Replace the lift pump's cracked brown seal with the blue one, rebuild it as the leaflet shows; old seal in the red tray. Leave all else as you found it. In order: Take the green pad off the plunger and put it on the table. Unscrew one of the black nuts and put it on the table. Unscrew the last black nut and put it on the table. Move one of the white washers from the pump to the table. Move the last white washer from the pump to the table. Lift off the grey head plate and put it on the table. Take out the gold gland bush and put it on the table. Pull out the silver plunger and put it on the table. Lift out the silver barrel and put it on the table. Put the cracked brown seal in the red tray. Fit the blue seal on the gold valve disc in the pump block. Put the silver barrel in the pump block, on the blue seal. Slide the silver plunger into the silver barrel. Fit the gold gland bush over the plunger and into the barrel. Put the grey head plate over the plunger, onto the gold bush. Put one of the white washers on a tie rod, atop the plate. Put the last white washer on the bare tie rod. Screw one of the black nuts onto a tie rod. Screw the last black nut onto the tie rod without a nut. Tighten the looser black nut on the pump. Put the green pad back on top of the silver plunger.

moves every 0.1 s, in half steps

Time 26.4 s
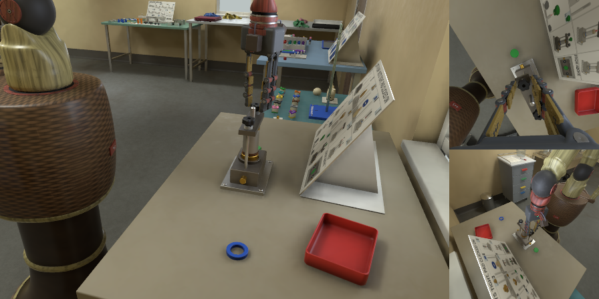C526 R521568458500600500576500435038e439434469

R497496500500550500500
R498496499500518500500
hold
hold
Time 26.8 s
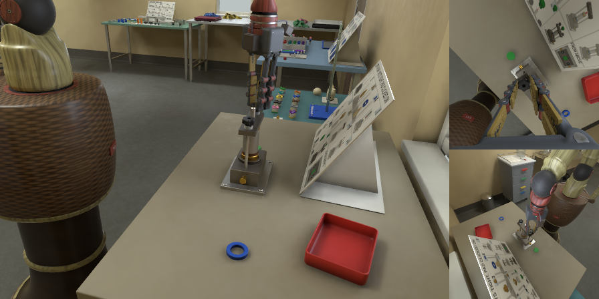C526 R521568458500600501565501424028e439434469

Re513494500
hold
hold
R498498499498492499500
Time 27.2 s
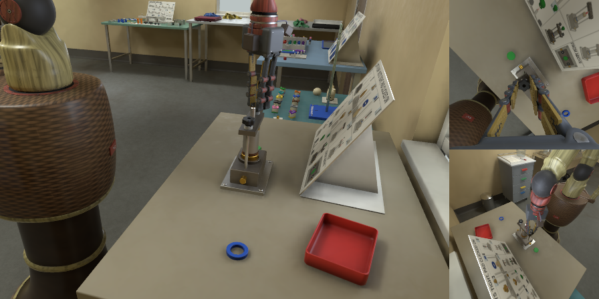C526 R521568458500600500566501425027e439433468

R498498499498450499500
R498498499501406498500
R498498499501382498490
R500500497500376500500
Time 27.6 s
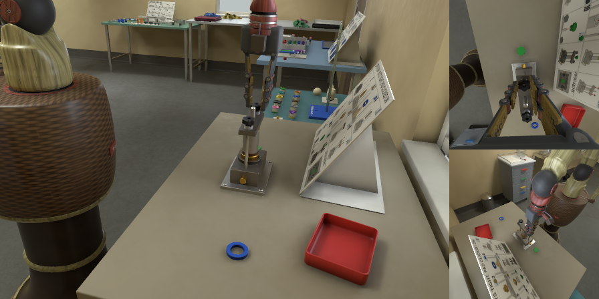C526 R521568458500600500598501482027e439434469

R500500497500376500500
R501500498501378498500
R501500498501378498500
R502500497501376498500
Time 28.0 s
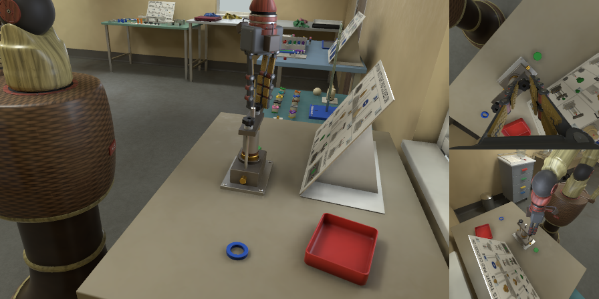C526 R521568459499600500575500566027e439434469

R502500497501376498500
R502498497501378498500
R502498497500378497500
R501498498501376498500
